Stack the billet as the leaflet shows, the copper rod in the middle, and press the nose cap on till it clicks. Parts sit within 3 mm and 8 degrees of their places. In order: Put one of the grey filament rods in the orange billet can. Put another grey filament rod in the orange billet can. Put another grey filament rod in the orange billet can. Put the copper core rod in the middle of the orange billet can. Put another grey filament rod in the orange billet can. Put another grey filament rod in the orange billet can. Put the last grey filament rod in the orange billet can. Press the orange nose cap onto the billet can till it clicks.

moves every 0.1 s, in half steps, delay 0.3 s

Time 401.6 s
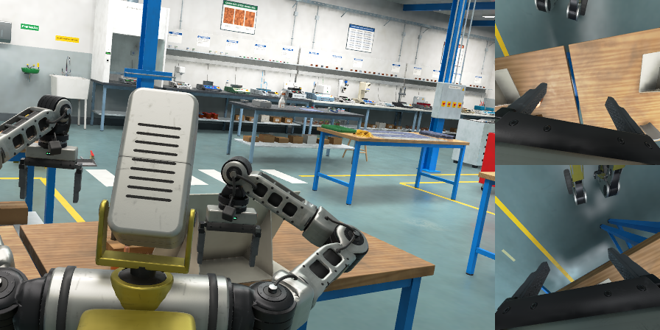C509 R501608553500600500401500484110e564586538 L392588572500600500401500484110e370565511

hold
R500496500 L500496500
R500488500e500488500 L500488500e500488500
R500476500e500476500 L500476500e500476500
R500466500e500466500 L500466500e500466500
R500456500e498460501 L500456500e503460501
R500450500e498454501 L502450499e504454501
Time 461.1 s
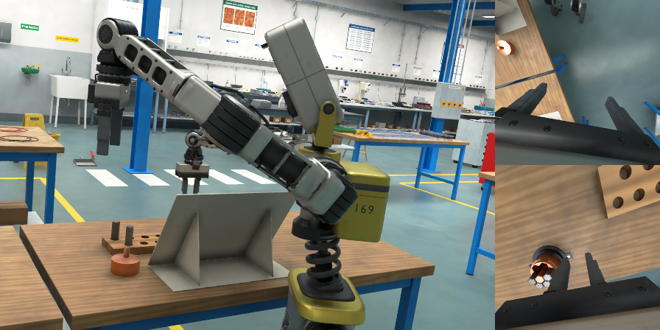C509 R461620728500600500410500457030e532557712 L438543519500600500505500400110e496521491

R445506415498516501500
R443504411500516500500
R443504411500516500500
R442504414498516501500
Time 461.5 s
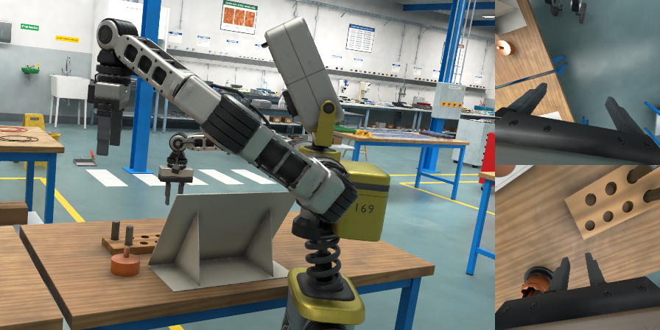C509 R449621710500600500405500469030e522557709 L438544519500600500505500400110e496520491

R442504414498514501500
R442506414500512500500
R444510420500512500500
R450516426500510500500
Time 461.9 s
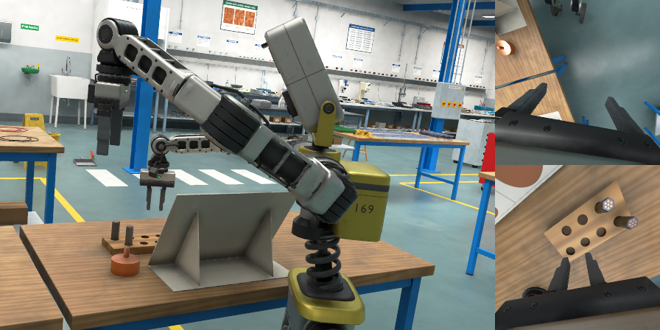C509 R436622690500600500402500481030e508558704 L438543519500600500505500400110e496520491

R464520442
R480522466501502502500
R493516485
R499508496
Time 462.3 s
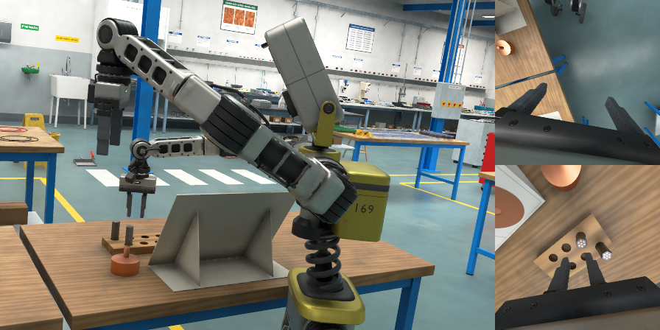C509 R425625673501600500401501488030e494560693 L438543519500600500505500400110e496520491

hold
hold
hold
hold
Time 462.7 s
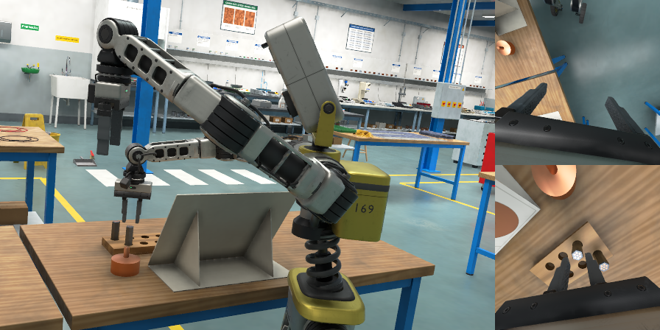C509 R423628670500600500401500489030e491562690 L438543519500600500505500400110e496520491

R500512500
R499524498
R501526497
R500520500
hold
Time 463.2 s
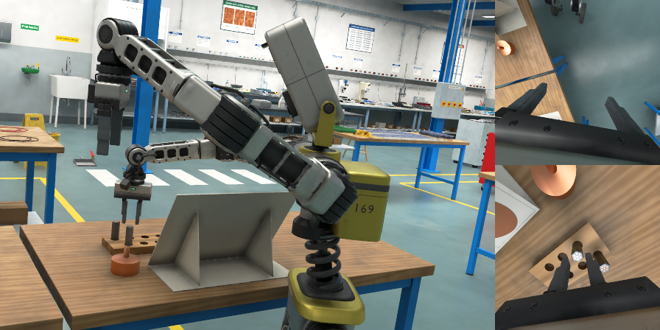C509 R423629670500600500401500489030e491562690 L438543519500600500505500400110e496520491

R500504500
hold
hold
R500500500500498500470
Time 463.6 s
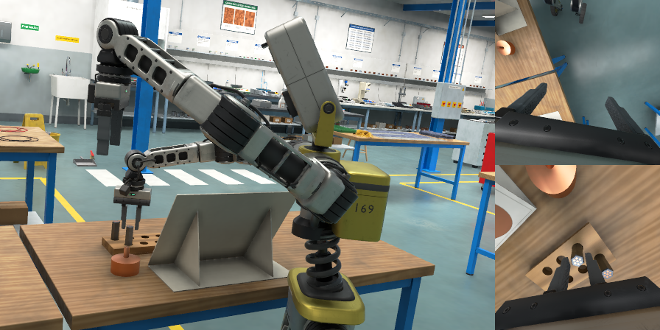C509 R423633670500600500401500489030e491564689 L438543519500600500505500400110e496520491

hold
hold
hold
R500496500
R500476500
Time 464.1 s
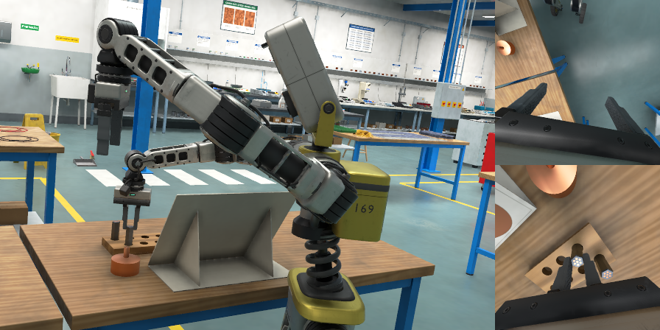C509 R423633670500600500401500488022e491564689 L438543519500600500505500400110e496520491

R503450501
R511430513498500501500
R525424530
R541436554500494500500
R555456570500490500500
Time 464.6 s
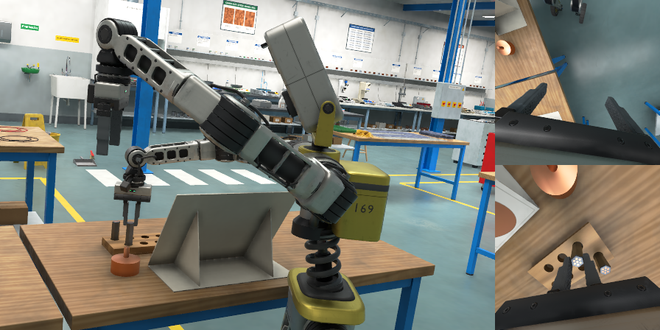C509 R423628670500600500401500488022e492562690 L437544519500600500505500400110e496520491

R562474579500488500500
R562484579500488500500
R564488580499488498500
R565488582499486498500
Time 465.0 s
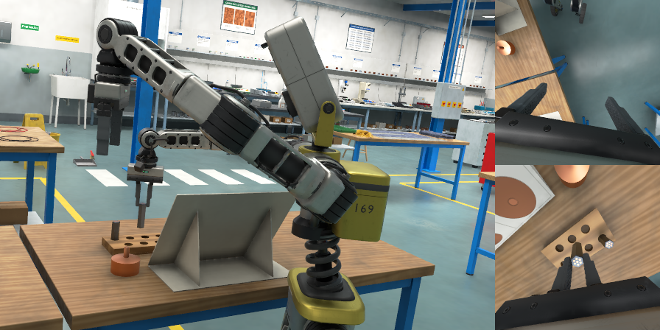C509 R432615681500600500401500484022e502557699 L438543519500600500505500400110e496520491

R563488582500484500500
R560488581500484500500
R562488580502486499500
R564488580502486499500
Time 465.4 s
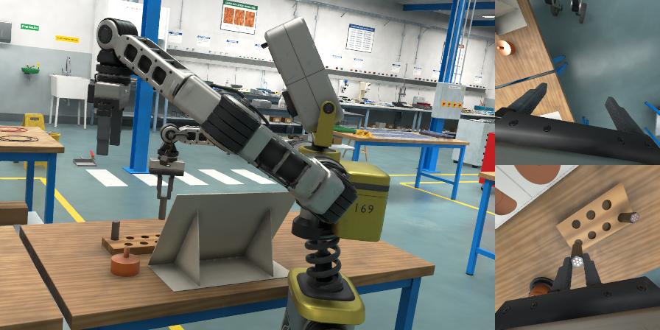C509 R446612699500600499403500474022e517556708 L438543519500600500505500400110e496520491

R564488580500484500500
R564488580500486500500
R562488580500486500500
R561488583500486500500
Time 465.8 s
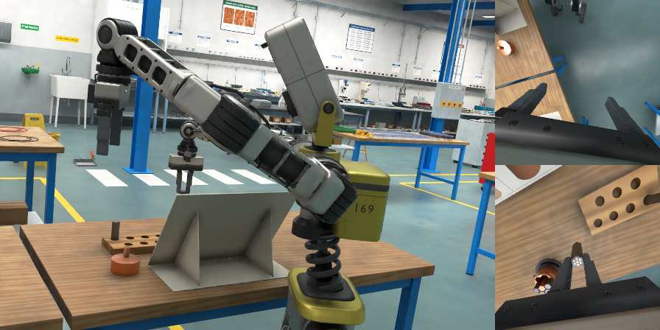C509 R459610717500600500407500463022e532555712 L438543519500600500505500400110e496520491

R560490581499488498500
R559492577501490497500
R551496565502494499500e521506499 Le498500501
R543500553500496500500
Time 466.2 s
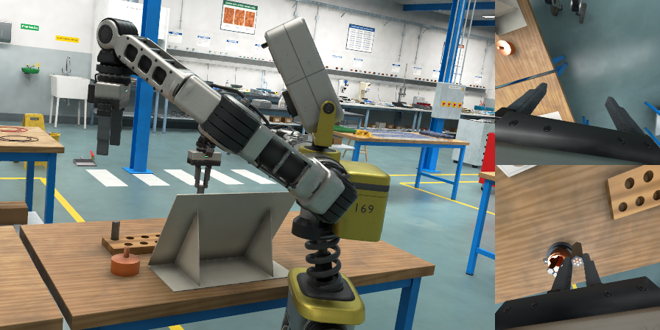C509 R473608735499600499412499453022e542555713 L438543519500600500505500400110e496520491

R529502537
R520502523502500499500
R508500510
hold
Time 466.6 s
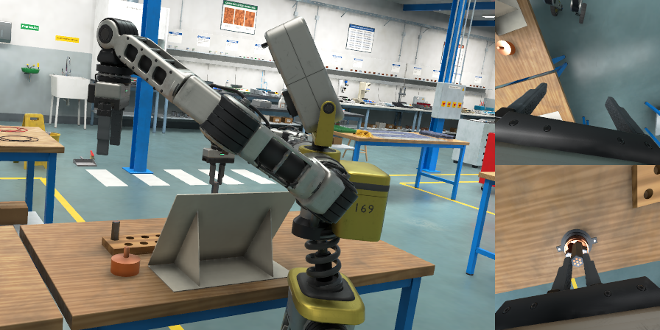C509 R485607749500600499414500448022e547555713 L438543519500600500505500400110e496520491

R499498498
hold
R500500500
R498506501501498502500
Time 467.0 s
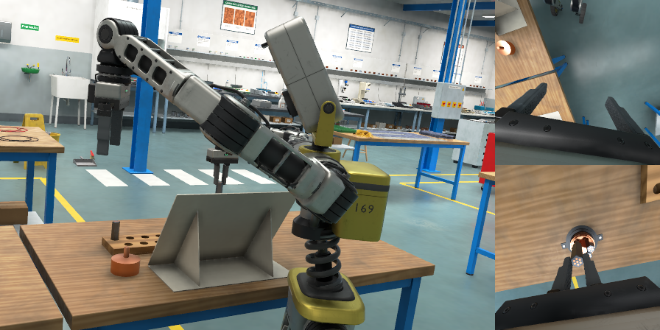C509 R487608753500600500414500448022e547555713 L438543519500600500505500400110e496520491

R498514501
R500522500
R500526500502500499500
R498532501
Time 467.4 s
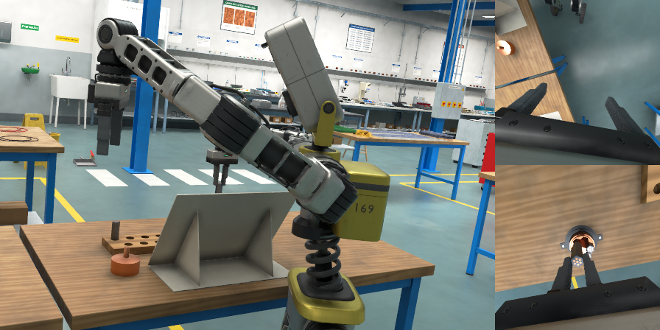C509 R487609753499600500415500448022e548555713 L438543519500600500505500400110e496520491

R500536500
R500534500
R502532499
R501538497
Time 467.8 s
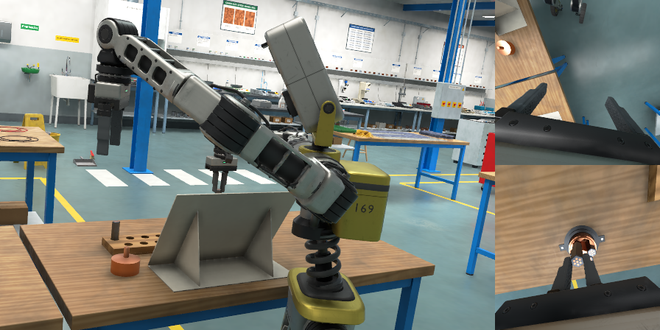C509 R487616753500600501415500447022e548556713 L438543519500600500505500400110e496520491

R499542498
R499534498
R501520497
R501508497
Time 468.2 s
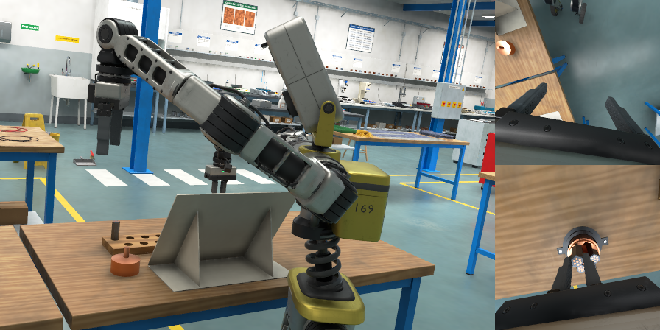C509 R487625753500600502415501447022e547556713 L438543519500600500505500400110e496520491

hold
hold
R499498498498500501514
R501498497498500501508
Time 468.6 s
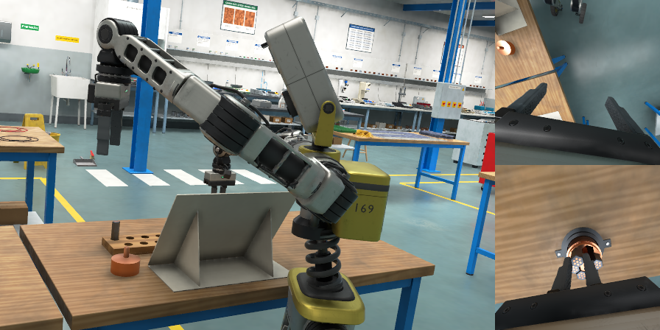C509 R487629753500600502415500447022e545556713 L438543519500600500505500400110e496520491

hold
R500500500
R498498501
R500486500
R497470497
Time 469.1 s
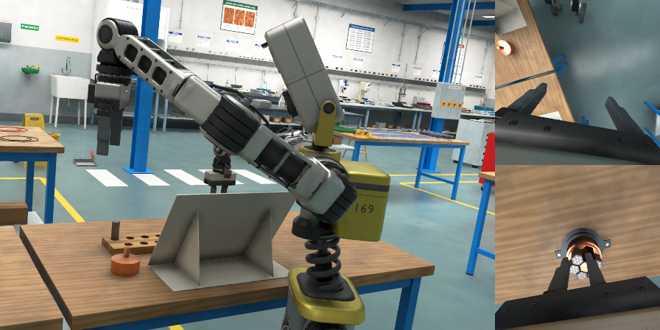C509 R487629753499600501415500447030e545556713 L438543519500600500505500400110e496520491

R483456480500498500500
R465452463502496499500
R444470445503492501500
R429494433503490503500
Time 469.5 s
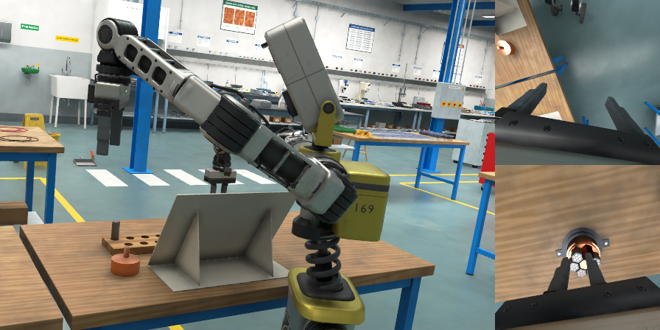C509 R487625752499600501415500447030e546556713 L438543519500600500505500400110e496520491

R426504428503488503500
R428504429504488505500
R431506430504488505500
R429506431503486503500
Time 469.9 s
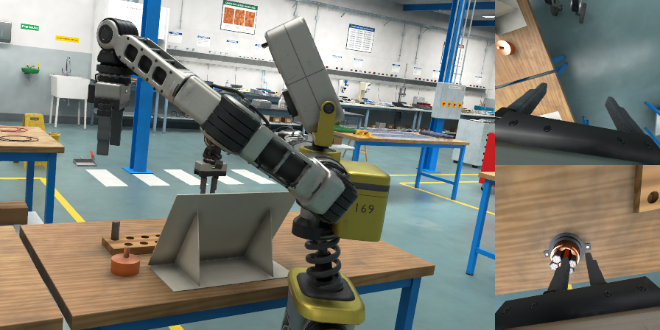C509 R475619741498600503418500443030e543555713 L438543519500600500505500400110e496520491

R427506431504486505500
R427504431504486505500e444500489
R428504429506486504500e439498487
R426504428504486505500e437498483
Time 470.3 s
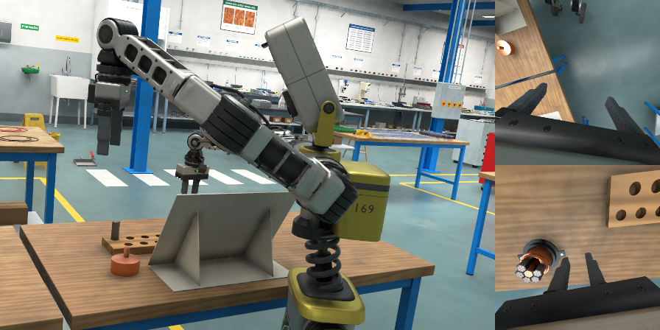C509 R460620726495600505424499435030e533556712 L438543519500600500505500400110e496520491

R426504428504484505500
R428502429504486505500
R428504429504486505500
R426504430504486505500
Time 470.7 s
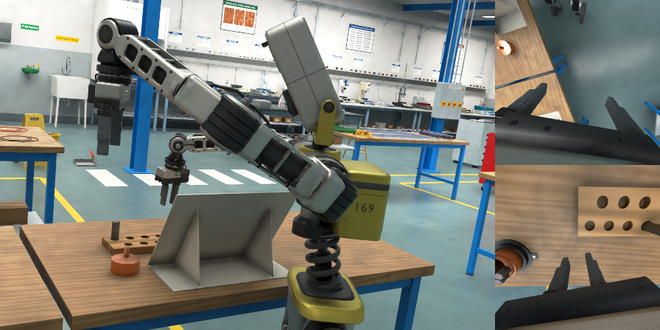C509 R443621710490599508431499427030e520556709 L438544519500600500505500400110e496520491

R426506430506488504500
R429506433504490505500
R435512437503492503500
R445520449503492503500
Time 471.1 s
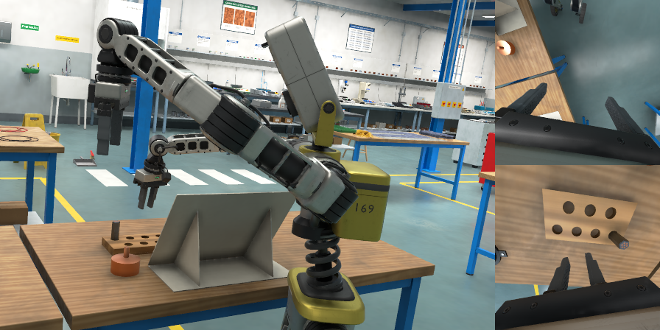C509 R427622694486599510440499420030e505557702 L438543519500600500505500400110e496520491

R463522466
R482518485
R494510496
hold
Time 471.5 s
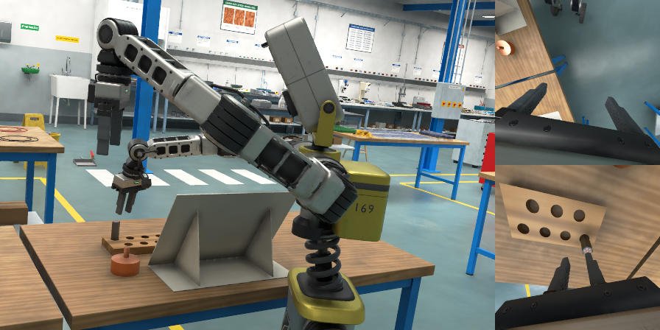C509 R413625681483598511445500416030e492559691 L438543519500600500505500400110e496520491

R500502500
hold
hold
hold
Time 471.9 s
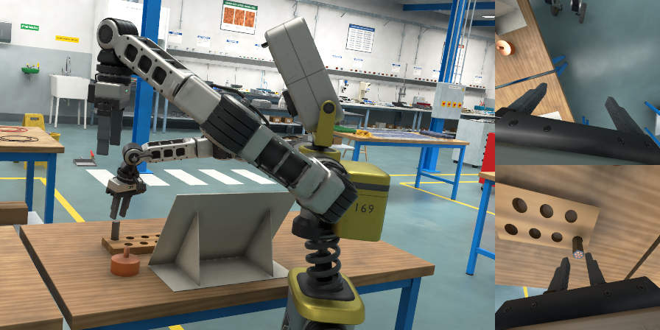C509 R411627678483598511446500416030e489561688 L438543519500600500505500400110e496520491

R497510499
R497520497
R497524497500502500500
R497518499
